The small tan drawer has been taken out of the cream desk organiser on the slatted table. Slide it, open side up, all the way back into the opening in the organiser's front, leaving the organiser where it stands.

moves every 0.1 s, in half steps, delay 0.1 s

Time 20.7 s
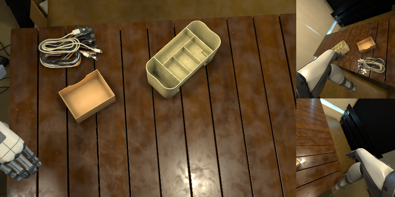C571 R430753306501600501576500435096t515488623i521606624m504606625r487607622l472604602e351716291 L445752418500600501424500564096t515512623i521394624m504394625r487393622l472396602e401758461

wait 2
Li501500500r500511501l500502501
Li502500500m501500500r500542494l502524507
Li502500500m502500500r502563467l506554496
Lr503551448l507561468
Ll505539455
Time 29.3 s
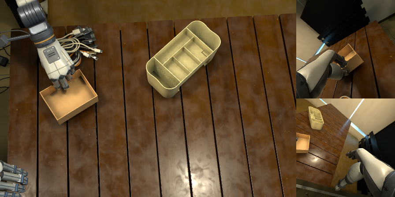C571 R421743289501600501600500495096t515488623i521606624m504606625r487607622l472604602e336719280 L441804364512597481452522585000t515461624i523447625m505449625r490459556l478459551e399769455

L501500486500478500500t500487496r500498499
L503500482500470500500
L503502478500466500500
L501502476500466498500
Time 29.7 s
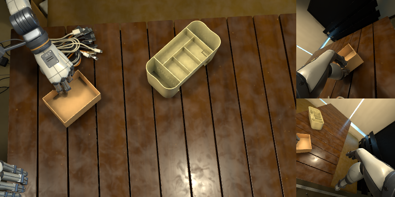C571 R421743289501600501600500495096t515488623i521606624m504606625r487607622l472604602e336719280 L442805361515598483437522574000t515461624i523447625m505449625r490457556l478458551e396776449

L501502478500466498500
L501502478500464498500
L503502478500464498500
L503502476500464498500
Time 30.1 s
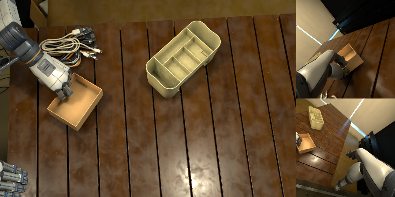C571 R421743289501600501600500495096t515488623i521606624m504606625r487607622l472604602e336719280 L442805355520597488420523555000t515461624i523447625m505449625r490457556l478458551e392787437

L503502476502466500500
L503500476502466500500
L503500476500464498500
L503502476500464498500
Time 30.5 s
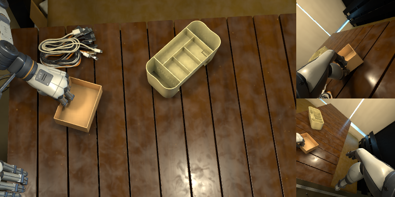C571 R421743289501600501600500495096t515488623i521606624m504606625r487607622l472604602e336719280 L443805350522597494408523532000t515461624i523447625m505449625r490457556l478458551e389793422

L503502476500466498500
L503500476500466498500e509496442
L503498476502466500500e517490445
L505500478502464500500e507490440
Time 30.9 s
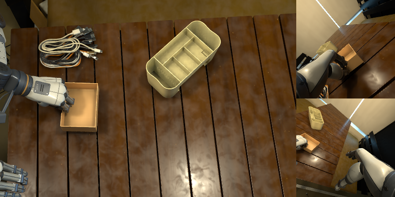C571 R421743289501600501600500495096t515488623i521606624m504606625r487607622l472604602e336719280 L444806345524597500403524507000t515461624i523447625m505449625r490457556l478458551e388794408

L503502478500466498500e498492438
L503502476500466498500e498490438
L503502478502466500500
L503502480502464500500
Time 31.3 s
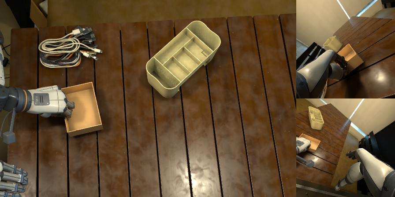C571 R421743289501600501600500495096t515488623i521606624m504606625r487607622l472604602e336719280 L446806339523597507405524481000t515461624i523447625m505449625r490457556l478458551e389792395

L503508482500466500500
L503520482500466498500e511476457
L503526488500474498500e516480473
L502524494500486500500e513490491
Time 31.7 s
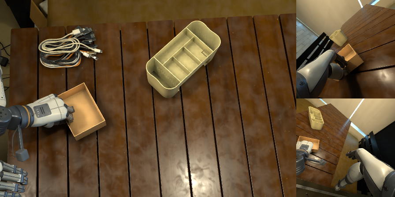C571 R421743289501600501600499495096t515488623i521606624m504606625r487607622l472604602e336718280 L447809336521597514413525457000t515461624i523447625m505449625r490457556l478458551e390787383

L500516498t500494498i500503499m500504498e508498500
Lt500501500i500501500m500501500
L500502500t500502500i500498500m500498500
Lt500504500i500496500m500496500
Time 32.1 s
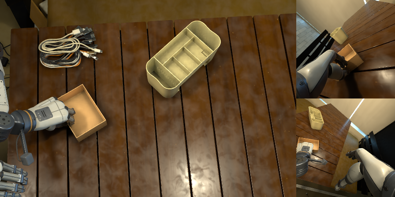C571 R421743289501600501600499495096t515488623i521606624m504606625r487607622l472604602e336719280 L447812335520597514415525454000t515462624i523446625m505448626r490457556l478458551e392786382

Lt500510500i500490500m500487500r500501502l500501501
Lt500510500i500490500m500488500r500504503l501502505
Lt500506500i500493500m501492500r500501505l500501504
Lt500501500r500501504l501502504
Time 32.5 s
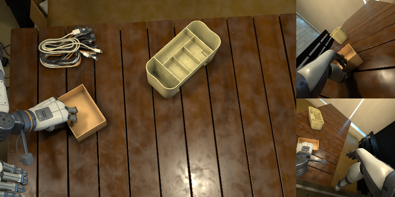C571 R421743289501600501600500495096t515488623i521606624m504606625r487607622l472604602e336719280 L447812335520597514414525455020t515471624i523437625m505436625r490459558l478460553e392786382

Lr500500506l500501504
Ll501501504
Lr500500504
hold
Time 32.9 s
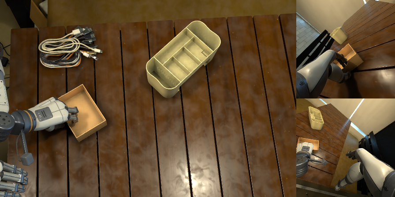C571 R421743289501600501600500495096t515488623i521606624m504606625r487607622l472604602e336719280 L447812335520597514414525455021t515471624i523435625m506435625r490460565l479461559e392786382

Ll500500501
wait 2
L502482500e512494501
L502464500500502500500e518492501
L502454502502514500500
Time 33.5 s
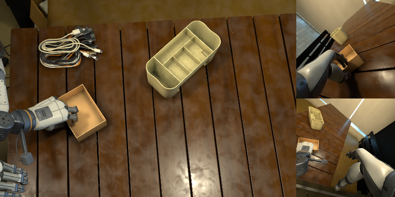C571 R421743289501600501600499495096t515488623i521606624m504606625r487607622l472604602e336719280 L447809335520597514414525455021t515471624i523435625m506435625r490459566l479461560e393786382

L500454502506528502500
L500466502508534502500
L502480504506536502500
L504490506506536502500
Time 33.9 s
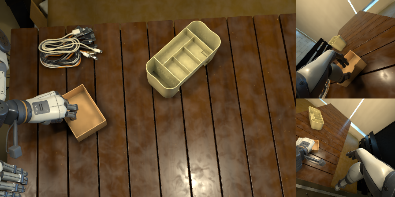C571 R421743289501600501600499495096t515488623i521606624m504606625r487607622l472604602e336719280 L447801336522597514407525474021t515471624i523435625m506435625r490459566l479461560e396785385

L504492508506536502500
L505494510506534500500
L509494511506534500500
L507494510506536500500
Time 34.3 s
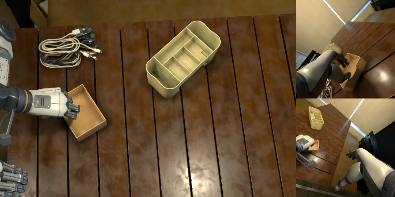C571 R421743289501600501600499495096t515488623i521606624m504606625r487607622l472604602e336719280 L448799338524596512403524501021t515471624i523435625m506435625r490459566l479461560e399787394

L504496508506536498500
L504498508506534496500e517496549
L506498508506534496500
L506498508506536496500
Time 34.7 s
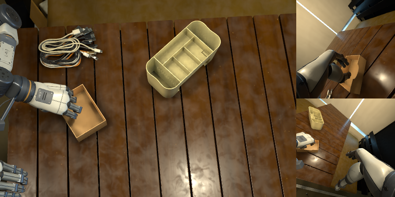C571 R421743289501600501600499495096t515488623i521606624m504606625r487607622l472604602e336719280 L449798340529595510407525528021t515471624i523435625m506435625r490459566l479461560e402787404

L505500510506536498500t500506500i500494500m500494500
L505498510504534498500t500508500i500492500m500492500
L505498510504534496500
L507498510506536496500
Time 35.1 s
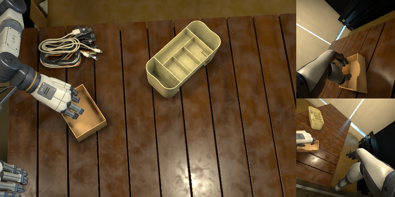C571 R421743289501600501600499495096t515488623i521606624m504606625r487607622l472604602e336719280 L450798343533594505419525553033t515477624i523429625m506429625r490459566l479461560e405785414

L507500510506536498500
L508498508504534496500
L508498508504534496500
L507498510506536496500
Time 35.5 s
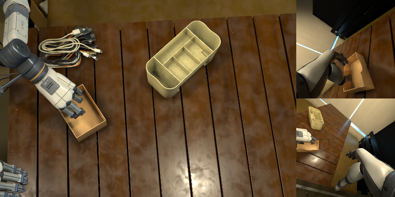C571 R421743289501600501600499495096t515488623i521606624m504606625r487607622l472604602e336719280 L451798345536593500437524573037t515479624i523427625m506427626r490459566l479461560e408781425

L507498510506536498500
L507498510504536496500
L509496511504534496500
L509498511502534494500
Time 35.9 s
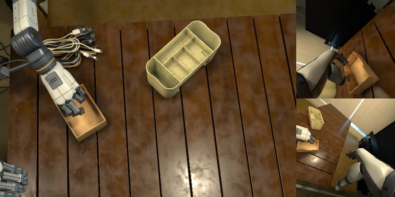C571 R421743289501600501600499495096t515488623i521606624m504606625r487607622l472604602e336719280 L453797347538592494460522589037t515479624i523427625m506427626r490459566l479461560e412774434

L507498510500536494500
L505498512500536494500
L505496510498534494500
L507496512498534494500
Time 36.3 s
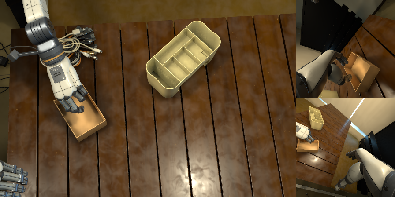C571 R421743289501600501600499495096t515488623i521606624m504606625r487607622l472604602e336718280 L455797350540591485486522596037t515479624i523427625m506427626r490459566l479461560e415765442

L507498512500536494500
L507496512500536494500
L507496510500534494500
L507496510500536494500
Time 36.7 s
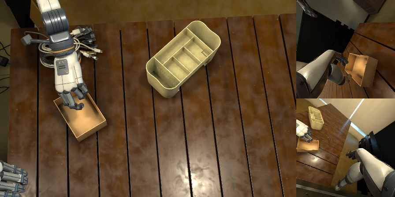C571 R421743289501600501600499495096t515488623i521606624m504606625r487607622l472604602e336718280 L457796352538589474512523597037t515479624i523427625m506427626r490459566l479461560e417756447

L507498510500536494500
L508496508498536494500
L506498508500536494500
L506498506500536492500
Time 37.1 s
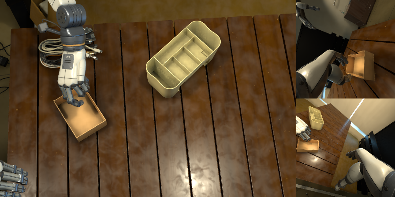C571 R421743289501600501600499495096t515488623i521606624m504606625r487607622l472604602e336718280 L459795355534587464538522590037t515479624i523427625m506427626r490459566l479461560e418756445

L508498506500536492500
L510496509498536494500
L509496511498536494500
L511498513498536494500
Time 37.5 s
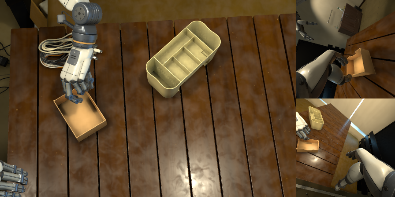C571 R421743289501600501600500495096t515488623i521606624m504606625r487607622l472604602e336718280 L461794356528585455562519576037t515479624i523427625m506427626r490459566l479461560e420759440

L511500513496536494500
L510510509496534496500
L506522506496534496500
L502532504498528496500
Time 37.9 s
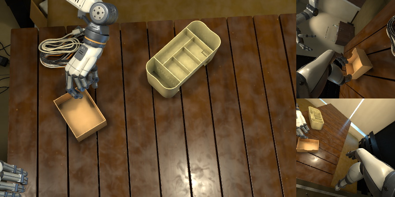C571 R421743289501600501600499495096t515488623i521606624m504606625r487607622l472604602e336718280 L463795358518583447581519556037t515479624i523427625m506427626r490459566l479461560e423760432

L502532502498520498500
L502520500500510498500
L502508500
hold
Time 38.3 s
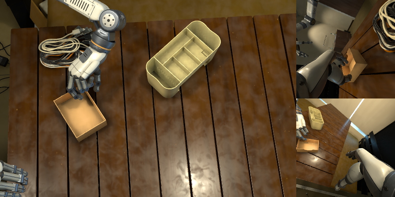C571 R421743289501600501600500495096t515488623i521606624m504606625r487607622l472604602e336718280 L463801358512582444588518545037t515479624i523427625m506427626r490459566l479461560e425761424

hold
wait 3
L500510500
L500522498
L500532496
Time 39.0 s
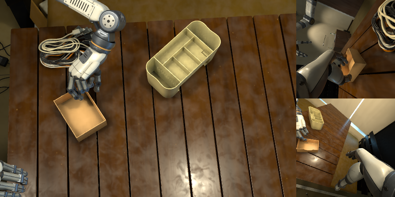C571 R421743289501600501600499495096t515488623i521606624m504606625r487607622l472604602e336718280 L463802358513582444588517545037t515479624i523427625m506427626r490459566l479461560e425761424

L502534496500500502500
L502530498
L500520498
hold
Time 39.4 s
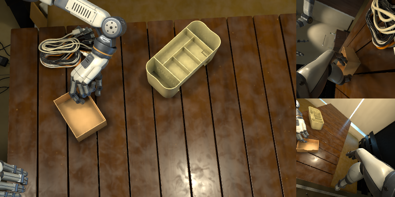C571 R421743289501600501600500495096t515488623i521606624m504606625r487607622l472604602e336718280 L464809358512582444587518545037t515479624i523427625m506427626r490459566l479461560e424763421

L500502500
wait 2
Lt500494500i500504500m500505500
hold
Lt500494500i500504500m500506500
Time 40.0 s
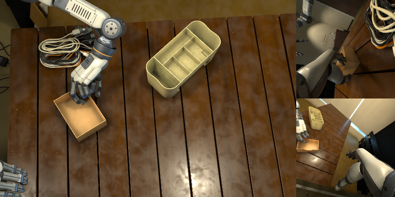C571 R421743289501600501600500495096t515488623i521606624m504606625r487607622l472604602e336718280 L464809358512582444587518545032t515476624i523429625m506430626r490459566l479461560e424763421

Lt500495500i500504500m500506500
Lt500496500i500504500m500506500
Lt500496500i500504500m500506500
Lt500496500i500504500m500506500
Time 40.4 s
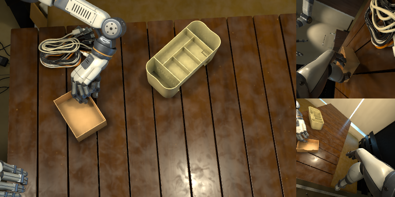C571 R421743289501600501600500495096t515488623i521606624m504606625r487607622l472604602e336718280 L464809358512582444587518545020t515470624i523434625m506437626r490459566l479461560e424763421

Lt500496500i500504500m500506500
Lt500496500i500504500m500506499
Lt500496500i500504500m500506499
Lt500495500i500504500m500505500
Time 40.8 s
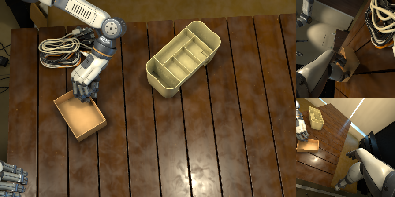C571 R421743289501600501600500495096t515488623i521606624m504606625r487607622l472604602e336718280 L464809358512582444587518545009t515466624i523439625m506445625r490459566l479461560e424763421

Lt500495500i500504500m500504500
Lt500495500i500504500
Lt500500499i500504500m500500499
L500500500t500501499i500505500
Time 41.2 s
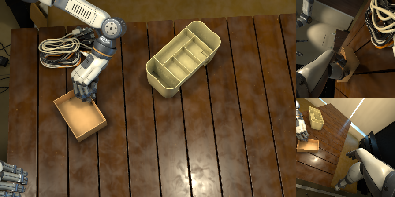C571 R421743289501600501600499495096t515488623i521606624m504606625r487607622l472604602e336718280 L464809358512582444587518545002t515462625i523444625m506447626r490459566l479461560e424763421

L500488500i500505500
L502476500t500496499i500500499m500502499
L508466496t501489497i499501498m500504498r500500498l500499498
L512466493t502484496i499503498m499506498r500500497l501500497
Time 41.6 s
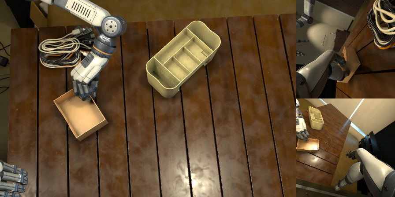C571 R421743289501600501600500495096t515488623i521606624m504606625r487607622l472604602e336718280 L464806358512582444587518545001t515463624i523448625m507447625r490459566l479461560e425763421

L510480495t501486495i499505498m499507497l501500497
Lt501488496i499506498m499508496r500500497l501499497
L500500500r500500497l501500497
Ll500500498
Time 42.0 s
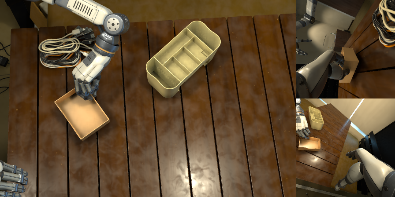C571 R421743289501600501600500495096t515488623i521606624m504606625r487607622l472604602e336718280 L466802357512582444587518545000t515460624i523447625m506447626r490459562l479460556e426761420

Lm499508496r500500497l500500498
hold
L502500500498498500500t500488496r500499497l500499498
L508500494498490500500
L515500487498482500500
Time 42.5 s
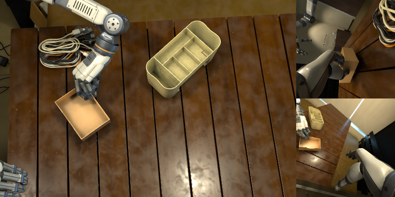C571 R421743289501600501600500495096t515488623i521606624m504606625r487607622l472604602e336718280 L466802357513581443587518546000t515460624i523447625m506447625r491459558l479460553e426761420

L521500481498474500500r499499499l500499499e495504516
L525498479498468498500e495504520
L525498477498466498500
L525498475496464500500r500499499l500499499
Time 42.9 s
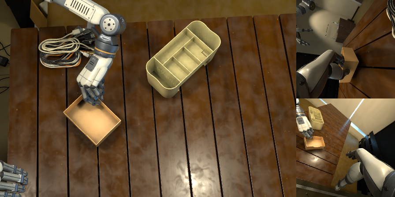C571 R421743289501600501600500495096t515488623i521606624m504606625r487607622l472604602e336719280 L471802353525581447575518563000t515460624i523447625m506447625r490458557l478459552e425762423

L525498475496464500500
L527496478496464498500
L527498480498464498500
L527498482498466498500
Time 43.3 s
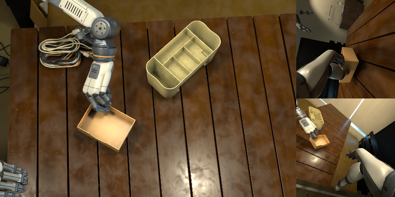C571 R421743289501600501600500495096t515488623i521606624m504606625r487607622l472604602e336718280 L477802348539580454556520581000t515460624i523447625m506447625r490457556l478458551e423764425

L529500482498466498500
L533500482496464498500
L535500484496466498500
L537500488498466498500
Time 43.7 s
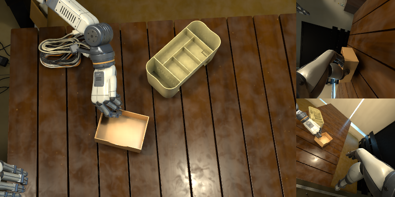C571 R421743289501600501600500495096t515488623i521606624m504606625r487607622l472604602e336718280 L484802344551578464533520592000t515460624i523447625m506447625r490457556l478458551e422765425

L537498488498464498500
L535496488498464498500e506492492
L533498488498466498500
L537496490498466496500
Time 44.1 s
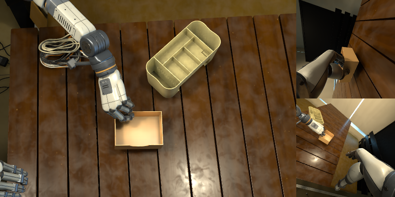C571 R421743289501600501600500495096t515488623i521606624m504606625r487607622l472604602e336719280 L492802342559577478508521597000t515460624i523447625m506447625r490457556l478458551e423765423

L539498490498464496500
L541496492498464498500
L540496496498464498500
L536498498500464496500
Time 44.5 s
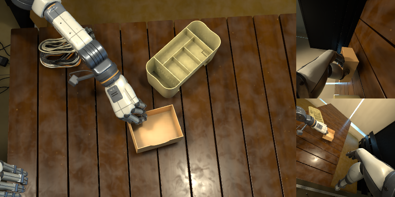C571 R421743289501600501600500495096t515488623i521606624m504606625r487607622l472604602e336719280 L501801340565576494483522596000t515460624i523447625m506447625r490457556l478458551e424766416

L534500500502464496500
L534500502502464498500
L536500502500464498500
L538500502500464498500
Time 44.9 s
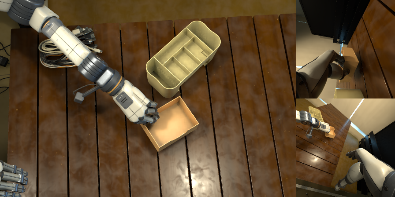C571 R421743289501600501600500495096t515488623i521606624m504606625r487607622l472604602e336718280 L508801341565575511459522588000t515460624i523447625m506447625r490457556l478458551e422768406

L540500504500464496500
L538500504500464496500
L530500504500472498500
L520500501502480498500t500488495i499505498m500509495
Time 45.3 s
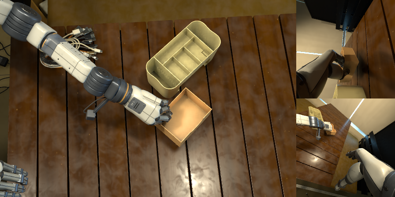C571 R421743289501600501600500495096t515488623i521606624m504606625r487607622l472604602e336718280 L516800342562574528438524575000t515460624i523447625m506447625r490457556l478458551e422764391

hold
L502500498500496500500
L500500502
hold
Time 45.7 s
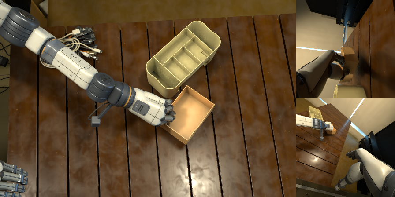C571 R421743289501600501600500495096t515488623i521606624m504606625r487607622l472604602e336719280 L518800342560573532433524570000t515460624i523447625m508448625r490457556l478458551e422759385

hold
hold
L500500500
R500502500
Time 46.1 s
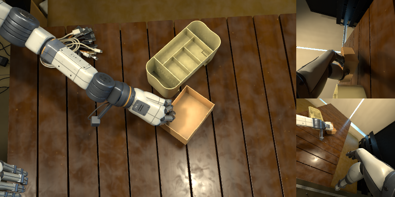C571 R421743289501600501600500495096t515488623i521606624m504606625r487607622l472604602e336719280 L518800342560573532433523570000t515460624i523447625m508448625r490457556l478458551e422759385

R500506500e500508500 Le502508502
R500512500e500514500 Le502514506
R500518500e500518500 Le502520506
R500520500e500520500 Le504522506
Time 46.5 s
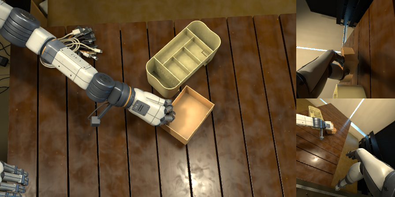C571 R421745289501600501600500495096t515488623i521606624m504606625r487607622l472604602e336720280 L518801342560573532433524570000t515460624i523447625m508448625r490457556l478458551e422760386

R500524500e500524500 L500498500e504524506
R500528500e500528500 Le504526506
R500532500e500534500 Le506530506
R500536500e500538500 Le506532506
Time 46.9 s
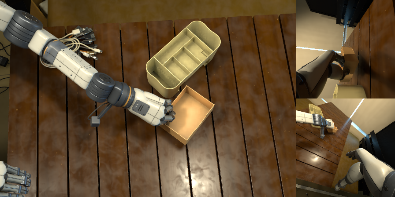C571 R421751289501600501600499495096t515488623i521606624m504606625r487607622l472604602e336725280 L518800342560573532433523570000t515460624i523447625m508448625r490457556l478458551e423766387

R500538500e500538500 Le506532504
R500540500e500540500 Le506532504
R500542500e498542500 L500498500e506532502
R500542500e498542500 Le506530500
